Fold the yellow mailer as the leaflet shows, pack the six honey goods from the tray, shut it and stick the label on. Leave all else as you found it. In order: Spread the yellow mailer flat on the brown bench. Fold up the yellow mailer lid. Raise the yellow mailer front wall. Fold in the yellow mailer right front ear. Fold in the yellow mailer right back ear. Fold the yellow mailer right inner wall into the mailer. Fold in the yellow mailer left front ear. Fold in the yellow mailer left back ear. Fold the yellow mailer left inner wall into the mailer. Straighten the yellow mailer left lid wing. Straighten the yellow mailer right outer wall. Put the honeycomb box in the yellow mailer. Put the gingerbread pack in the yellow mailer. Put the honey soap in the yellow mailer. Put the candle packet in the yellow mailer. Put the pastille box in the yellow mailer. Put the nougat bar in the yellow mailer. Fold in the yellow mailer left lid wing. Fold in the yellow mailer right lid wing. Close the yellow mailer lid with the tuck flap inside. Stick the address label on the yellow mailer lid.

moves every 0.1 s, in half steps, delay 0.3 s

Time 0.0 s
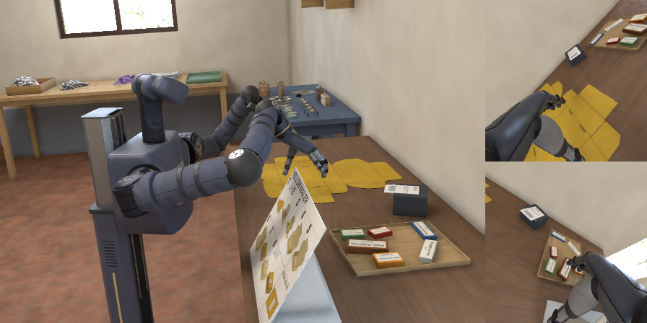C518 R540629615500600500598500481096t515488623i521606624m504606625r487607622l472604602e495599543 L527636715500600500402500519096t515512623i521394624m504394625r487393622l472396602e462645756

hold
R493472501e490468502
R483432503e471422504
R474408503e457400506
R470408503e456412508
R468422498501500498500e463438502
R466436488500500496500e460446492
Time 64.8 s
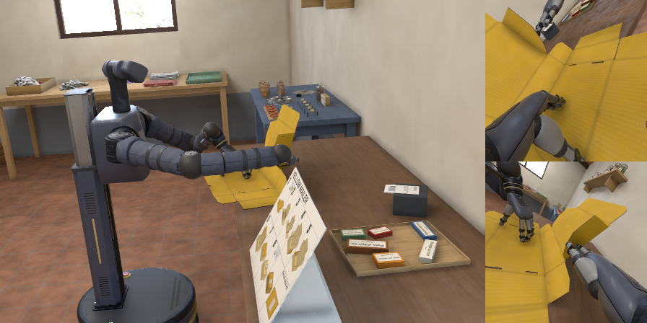C518 R526666707495593536525466591030t556604574i528644596m504654602r482644597l460623585e450630649 L480681764501600500410501543096t515512623i521394624m504394625r487393622l472396602e431668843

Ri500499502m499484512r503485511l503496505
Ri499499501m500483510r502484510l502496505
Rm500482509r501483509l501494506
Rm500486506r501483507l501493506
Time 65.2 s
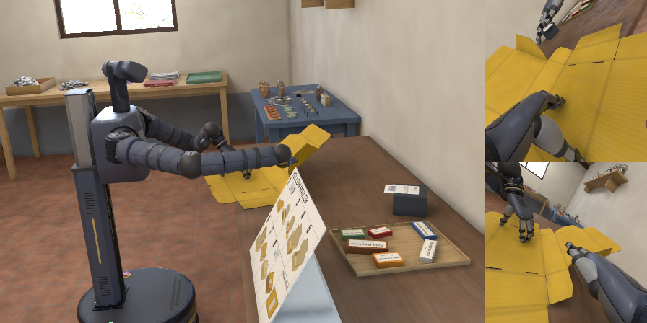C518 R526666708495593536524466591018t556604574i524639603m503634619r486627613l465618591e450630649 L480681764501600500410501543096t515512623i521394624m504393625r487393622l472396602e431668843

Rm500489503r501488504l501493506
Rm500492502r500491502l501492506
Rm500493501r500493501l501491506
Rm500494500r500494500l501491505
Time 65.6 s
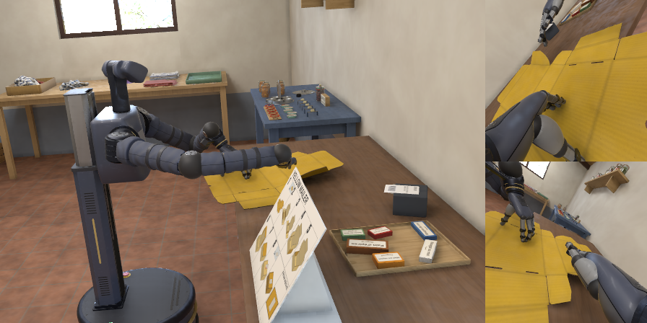C518 R526666708495593536524466591007t556604574i523635607m503617626r487608621l466611598e450630649 L480681764502600500410501543096t515512623i521394624m504393626r487393622l472396602e431668843

Rm500495500l501493504
Rm500495499 Lm502500500
Rm500495499
Rm500495499
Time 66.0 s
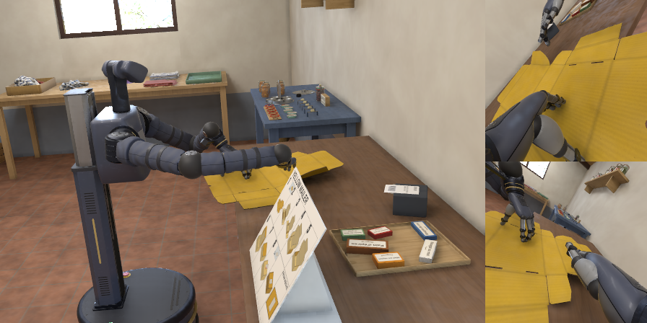C518 R526666708495593536524466591003t556604574i523635607m504608627r487600622l467600605e450630649 L480681764502600500410501543096t515512623i521394624m504393626r487393622l472396602e431668843

R503502499m500495499
R504504497
hold
R503502499 Lm502501501
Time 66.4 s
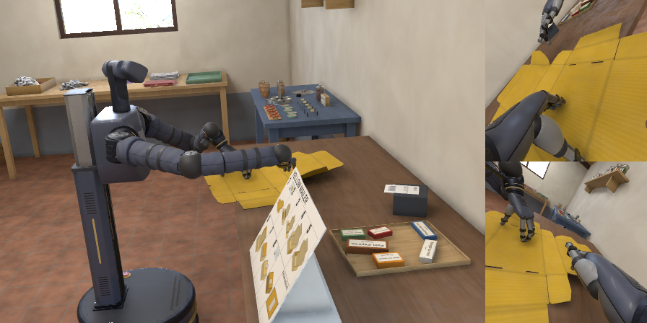C518 R526666707495593536524466591000t556604574i523635607m504601626r487600622l467598605e450630649 L480682764501600500410501543096t515512623i521394624m504393625r487393622l472396602e431668843

hold
Lm502501502
Rt503492508i503506494m500515498r499512497l499510494
Rt500490510m501518496r498518495l498510494
Rt503487513i503506494m501518495r497517494l496507495
Rt501488509i501505494m501518493r497517492l496508494
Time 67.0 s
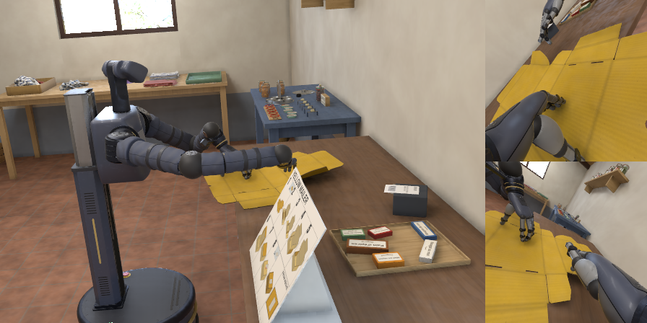C518 R526666707495593536524466591000t556604574i523635607m504600625r487600622l467598605e450630649 L480681764501600500410501544096t515512623i521394624m504393625r487393622l472396602e431668843

Rt499490504i501505494m500517492r498516491l496508493
Rt499491500i501505494m500516492r499516490l497509493
Rt498494497m500512493r499513490l498507493
Rt495499495m500508496r499510491l499507492
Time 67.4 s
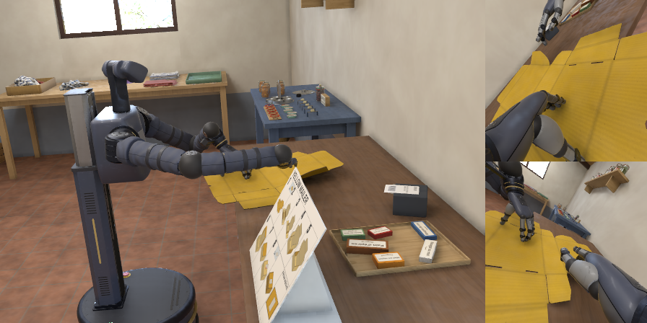C518 R526666707495593536524466591029t557589588i526641600m505625619r484623614l463611597e450630649 L480681764501600500410501544096t515512623i521394624m504393626r487393622l472396602e431668843

Rt492502493i500500499m500506497r499508493l499505494
Rm500505497l499504495
Rt496501497i500498502m500505497r500503497 Lm503501500
Rm500505497r500502499l500501499
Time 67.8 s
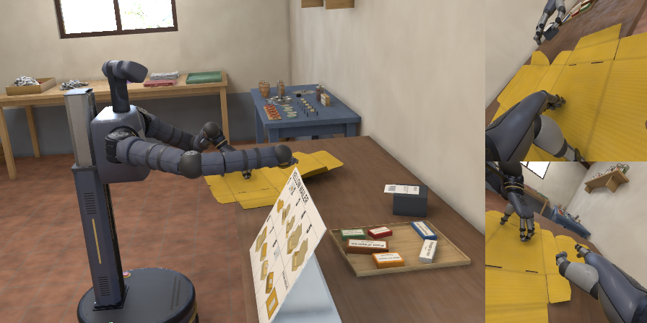C518 R526666707495593536524466591044t551584583i527645595m505642610r483641600l461621587e450630649 L480681764502600500410501544096t515512623i521394624m504393626r487393622l472396602e431668843

Rm500504497
R501500480495502497500m500504497
R502500445486506493500t501500500m500504497 L499510497
R501500420481508489500t501500499m500504497r500501499 L499506497
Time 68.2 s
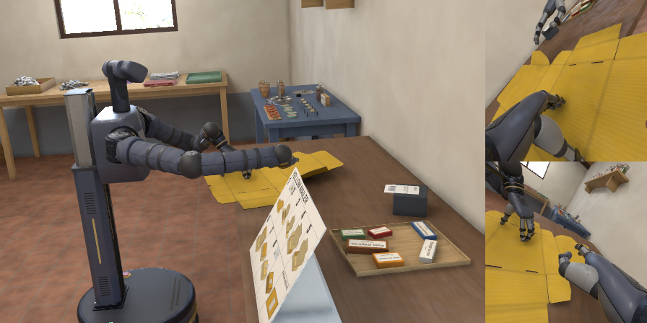C518 R527666707495593536524466591045t547585581i527643597m505647607r482645597l460623585e450630649 L480682764501600500410501543096t515512623i521394624m504393625r487393622l472396602e431668843

R497500419479510488500t502501498m500503498r500501498e467478453 L497504496m502501502
R490508424479508492500t502501497e467478457 L496502498499500506500
R482520427479506498500t502502497r500501498 L498500499
R477540433478504505500t502502497m500500499r500503496 Lm501502501
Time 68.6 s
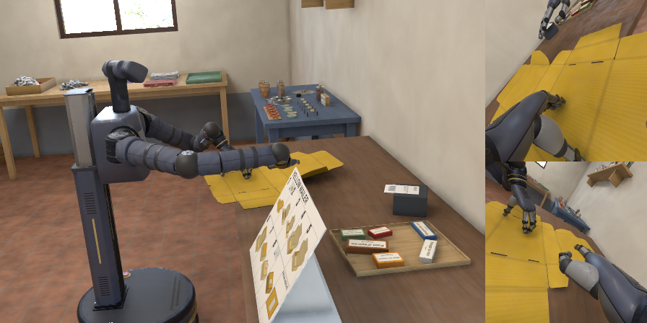C518 R527666693504597524527476593048t549585580i527643597m504653602r482646597l460623585e445627642 L480681764500600500410500544096t515512623i521394624m505393625r487393622l472396602e431667843

R474554443479504507500t502502497m500501498
R478568463480504508500t502501497m500500499 Lm500502500
R488576483484502506500t502501497 L498502499
R495566496489500504500m500499501e502514505
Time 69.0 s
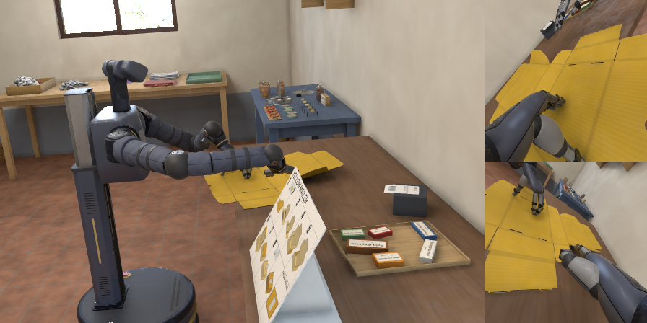C518 R523672679503599510530489595046t551587576i527643597m504653602r483644598l460623585e439626635 L480681764499600500410499543096t515512623i521394624m505393626r487393622l472396602e432667843

R496540500e504506502
R494516499 Lm500502500e504500502
R494506499t500500501 Lm499502500
R492502498
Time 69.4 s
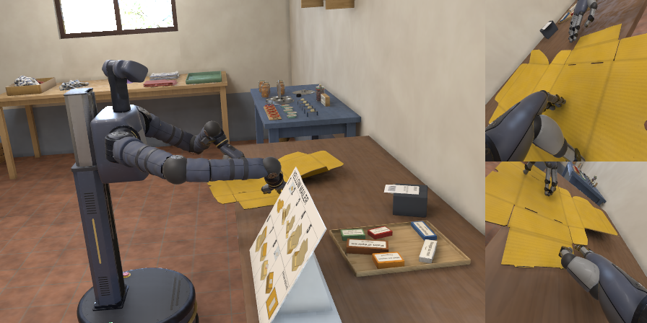C518 R520687675500600500532500595045t553589573i527643597m504653602r483645597l460623585e439628635 L480681764498600500410499543096t515512623i521394624m505393626r487393622l472396602e432667842

R488502497500504500500
R485500495500506500500
R478500494500508500500
R471500495500510500500 Lm499501500
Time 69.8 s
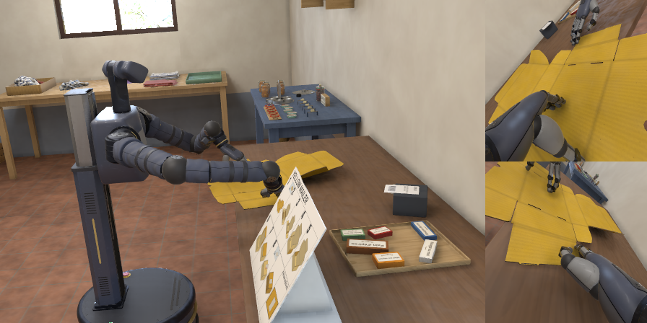C518 R518688675500600500532500595045t553588574i527643597m504653602r483645597l460623585e438628633 L480681764498600500410499544096t515512623i521394624m505394625r487393622l472396602e432667843

R465500494500510500500 Lm499500500
R463500493500510500500m501499502
R464500491500510500500m502497504
R468500493500510500500m503496506 Lm500499500
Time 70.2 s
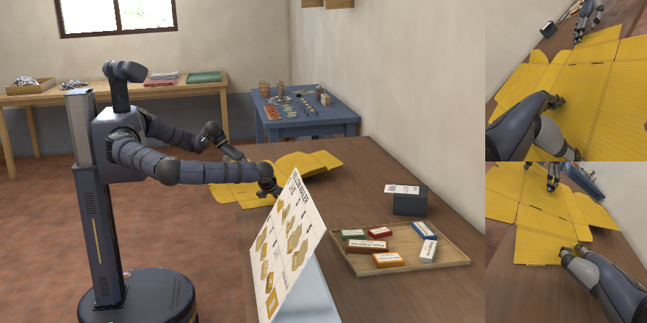C518 R513688674500600500539500592045t553589574i527643597m503654601r483645597l460623585e431627628 L480681764498600500410499544096t515512623i521394624m504395625r487393622l472396602e432667843

R471502495500510500500t500499500m503495506
R477502498499508502500m502495506
R485504499499504502500m500496504
R491504500m499500500 Lm500499500
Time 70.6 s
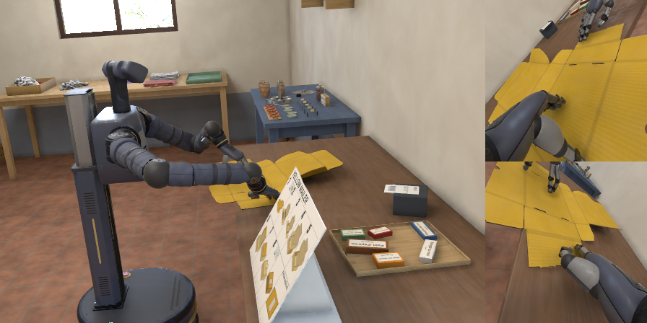C518 R506688672501600500546499589045t553589574i527643597m505654602r483646597l460623585e423627622 L480681764498600500410499544096t515512623i521394624m504395625r487393622l472396602e432667843

R496504500499500502500m499504494 Lm500498500
Rm499504493
Rm500505492
Rm500499500
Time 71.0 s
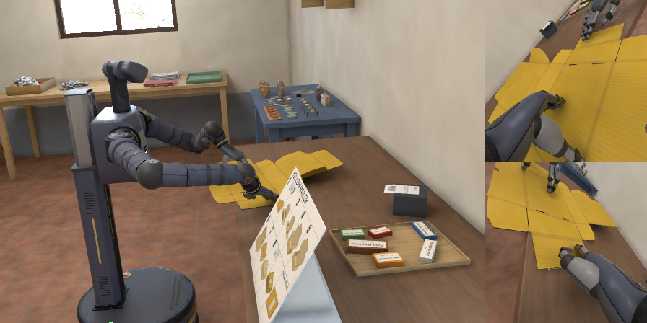C518 R503688672501600501549499587046t553588574i527643597m504654601r483646597l460623585e421626621 L480681764498600500410499544096t515512623i521394624m504394625r487393622l472396602e432667843

Rm501497505 Lm499499500
Rm501495507
R499498502
R499498502m500497504
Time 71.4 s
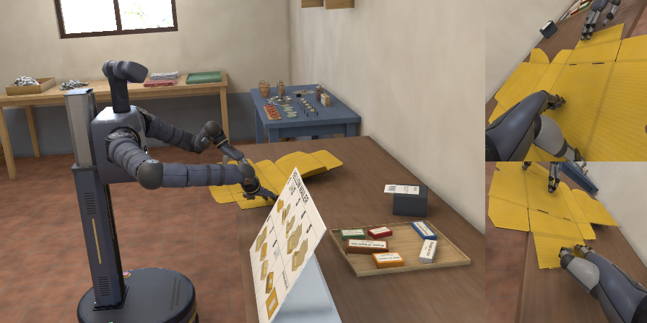C518 R503688672500600500549500587047t553588574i527643597m504656597r483646597l460623585e421626621 L480681764498600500410499544096t515512623i521394624m504394625r487393622l472396602e432667843

R500498500m500496506
Rm500495507
Rm500494506
R500500500m500498502 L502498501m500499500
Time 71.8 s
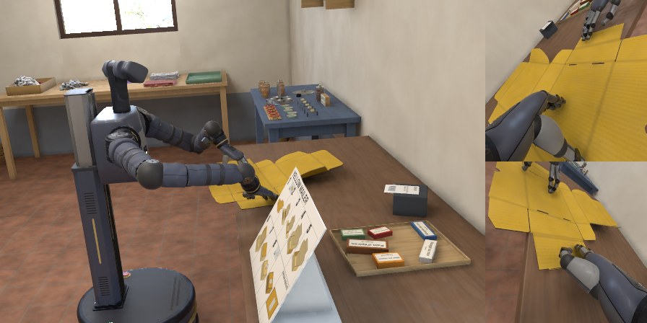C518 R503688672500600500549500587046t553588574i527643597m504654601r483646597l460623585e421626621 L480681764498600500410499544096t515512623i521394624m504393625r487393622l472396602e432667843

R498492499m500503496 L502484501
R501482498m500503495 L500468500
R506482501497498501500m500502496 L498466499499502497500m500501500
R512488503497494501500m500499500 L498474499498502495500
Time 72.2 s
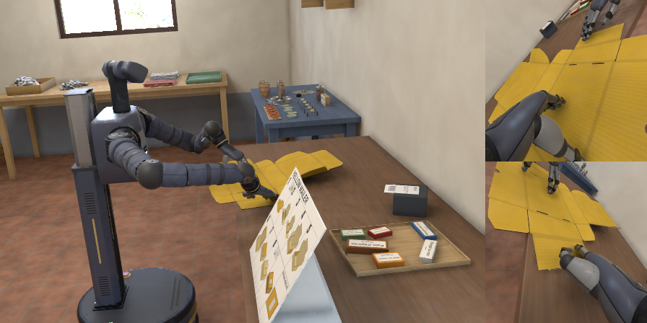C518 R503687672500600500549499587045t553588574i527643597m504652603r483646597l460623585e421626621 L480681764498600500410498544096t515512623i521394624m503393625r487393622l472396602e433666843

R522494509497492501500m500499502 L493484501495504493500
R531496509497494501500 L487488500494506490500
R533498509496494503500 L479492498494508488500
R534498508496492503500 L472492498494506488500
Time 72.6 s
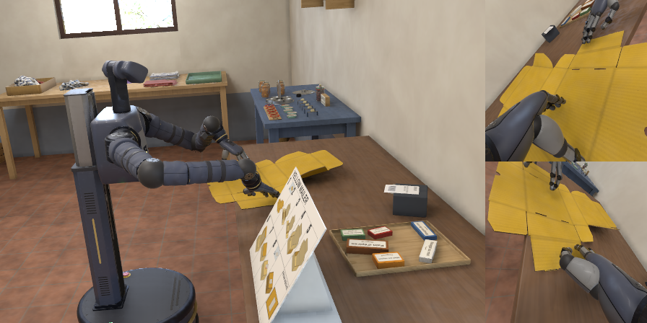C518 R504684672500600499546501589046t553588574i527643597m504654600r483646596l460623585e424626623 L480674764501600499411501545096t515512623i521394624m504393625r487393622l472396602e433665843

R531500509497492501500e536494526 L466494497493506488500
R528500507497494501500t500500501 L460494496493508488500
R522506504 L453494497494508488500e473508518
R516514503498498499500t499500500 L449494495494506490500e472506517
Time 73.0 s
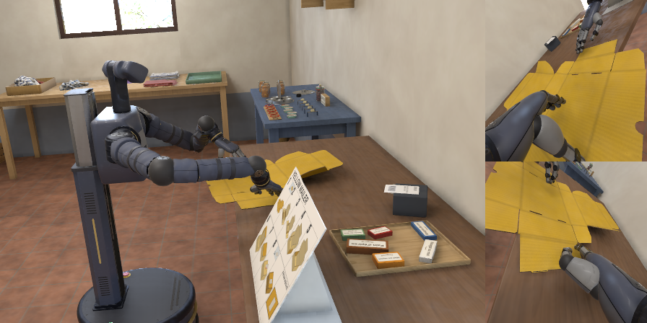C518 R513684674498600497540504591046t553588574i527643597m504654602r483646596l460623585e432625629 L474672763510599493414512549096t515512623i521394624m504393625r487393622l472396602e430667847

R505516503 L445498493494506490500
R497512501 L446502492494506490500
R494506499 L465500494496504494500
R490504497 L487500498499502497500
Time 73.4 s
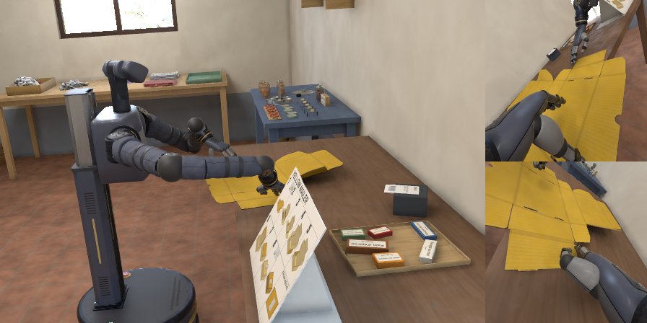C518 R516686675498600495539505592046t553588574i527643597m504654602r483646596l460623585e436625632 L465671762517598488417521552096t515512623i521394624m504393625r487393622l472396602e424669850

R487502496500502500500t501500501m500499501 L498500499
R484502497500504500500t502500501m501498502
R476500499500506500500m501497503
R468500498500508500500t500500499m501497504
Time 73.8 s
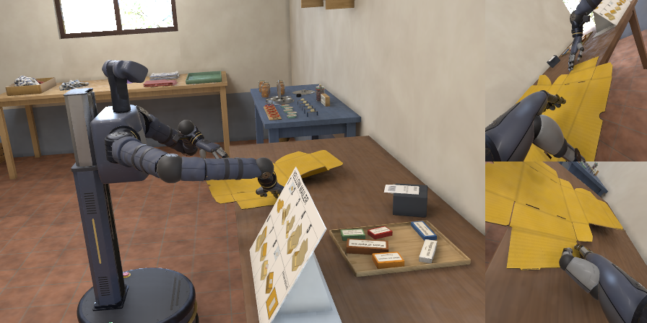C518 R514687675498600495539505592046t552588574i527643597m504654601r483646596l460623585e434626630 L459671761521597486420526554096t515512623i521394624m504393625r487393622l472396602e422671851

R462500500500510500500m502496505
R458502500499512502500t499500499
R461502499499510502500
R465502499499508502500m502497503
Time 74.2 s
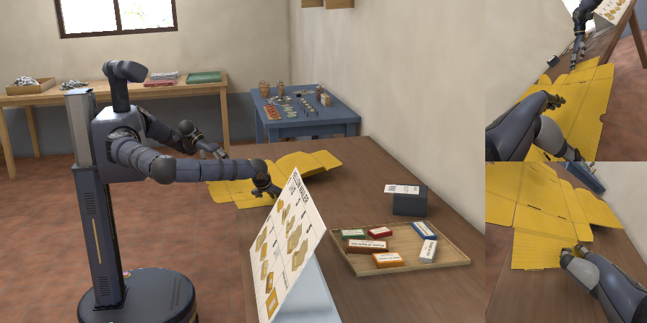C518 R509687675498600496544504590046t554588574i527643597m504654602r483646596l460623585e428625625 L459671761521597486420525554096t515512623i521394624m504393625r487393622l472396602e422671851

R470502501499508502500t500500501m502498502
R477502502499506502500m501498501
R484502501m501499501
R491502500499502502500m500499500
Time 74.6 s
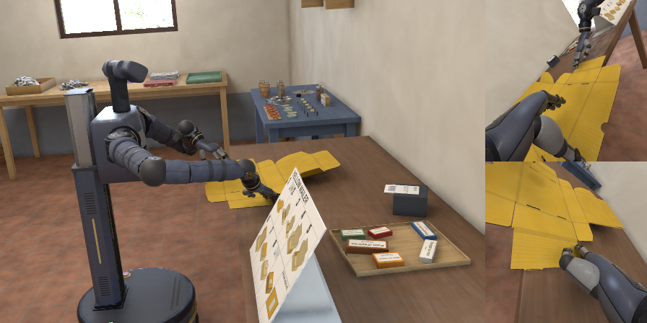C518 R501687675498600496551504586045t553588574i527643597m505653603r483646596l460623585e421624621 L459671761521597486420525554096t515512623i521394624m504393625r487393622l472396602e422671851

R496502500t500500499
Rm499499501
Rm499498504
Rt501500500m499495507
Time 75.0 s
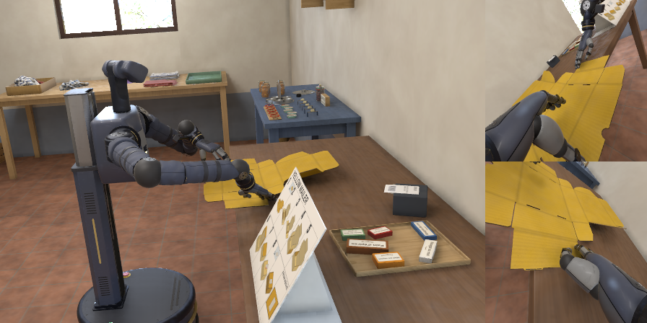C518 R498687675497600496553505584046t553588575i527643597m505654601r483646596l460623585e419624620 L459671761521597486420525554096t515512623i521394624m504393625r487393622l472396602e422671851

R503498499500498500500
R514488498504496497500t499500500m500494507
R527482495506492496500t499500500m500495504
R542486496512488494500m500501498
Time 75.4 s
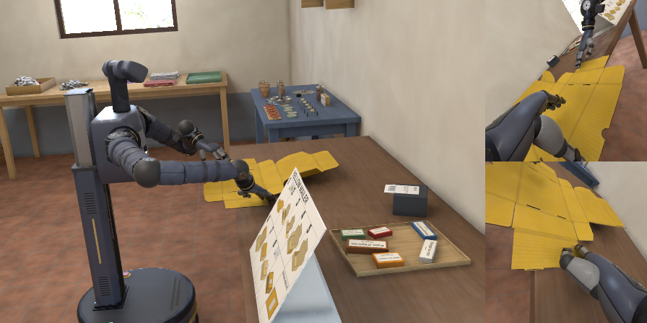C518 R498687675497600497553504585046t553588574i527643597m504653603r483646596l460623585e419624620 L459671761521597486420525554096t515512623i521394624m504393625r487393622l472396602e422671851

R551496500515486492500m500506493
R561504503518486491500m500506493
R570508507518484491500t501500501m500506493
R582514511517484493500m500504495
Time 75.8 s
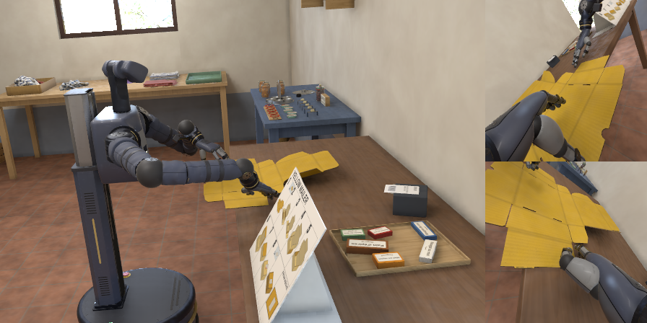C518 R505684674501600503547497588042t553588574i527643597m504647609r483646596l460623585e424626623 L459671761521597486420525554096t515512623i521394624m504393625r487393622l472396602e422671851

R583516512515486492500t499500500e577528571
R554512508510492494500t499500499
R519504502
hold
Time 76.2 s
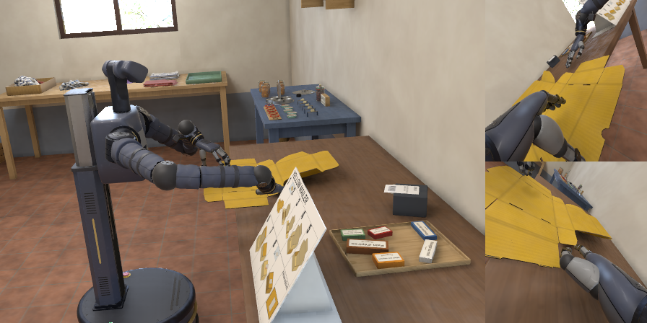C518 R523687677506598519534480592046t553588575i527643597m504654601r483646596l460623585e438633635 L459671761521597486420525554096t515512623i521394624m504393625r487393622l472396602e422671851

R499498497
Rt501500501
Lt517492502i501493497m500497500
Lt548461497i502480490m500484497r499492498l499498499
